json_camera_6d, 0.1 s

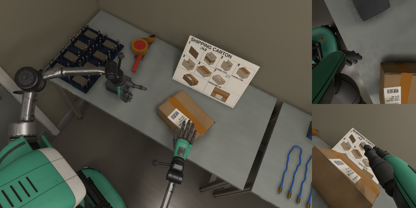R 126 177 1214, 14 -23 96, 29 -92 -27, 32, tips 55 104 75, 27 145 95, 4 155 100, -18 145 97, -39 119 89. L -90 -56 1178, 79 39 46, 57 -23 -79, 96, tips 15 20 119, 21 -114 120, 4 -113 120, -12 -114 116, -28 -109 99. Base. Camera 2122, 8 -42 -91
{"right": {"position": [0.126, 0.177, 1.214], "rotation": [-0.948, -0.313, 0.061, 0.287, -0.920, -0.265], "gripper": 0.032, "thumb": [0.055, 0.104, 0.075], "index": [0.027, 0.145, 0.095], "middle": [0.004, 0.155, 0.100], "ring": [-0.018, 0.145, 0.097], "little": [-0.039, 0.119, 0.089]}, "left": {"position": [-0.090, -0.056, 1.178], "rotation": [0.204, -0.892, 0.403, 0.572, -0.225, -0.789], "gripper": 0.096, "thumb": [0.015, 0.020, 0.119], "index": [0.021, -0.114, 0.120], "middle": [0.004, -0.113, 0.120], "ring": [-0.012, -0.114, 0.116], "little": [-0.028, -0.109, 0.099]}, "base": [0.000, 0.000, 0.000]}

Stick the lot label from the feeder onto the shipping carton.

{"right": {"position": [0.130, 0.187, 1.180], "rotation": [-0.933, -0.350, 0.079, 0.318, -0.910, -0.267], "gripper": 0.031, "thumb": [0.055, 0.103, 0.075], "index": [0.027, 0.145, 0.095], "middle": [0.005, 0.153, 0.102], "ring": [-0.018, 0.145, 0.097], "little": [-0.039, 0.121, 0.087]}, "left": {"position": [-0.108, -0.054, 1.162], "rotation": [0.206, -0.891, 0.405, 0.573, -0.226, -0.788], "gripper": 0.096, "thumb": [0.014, 0.036, 0.107], "index": [0.021, -0.130, 0.107], "middle": [0.004, -0.126, 0.111], "ring": [-0.012, -0.128, 0.106], "little": [-0.030, -0.122, 0.087]}, "base": [0.000, 0.000, 0.000]}
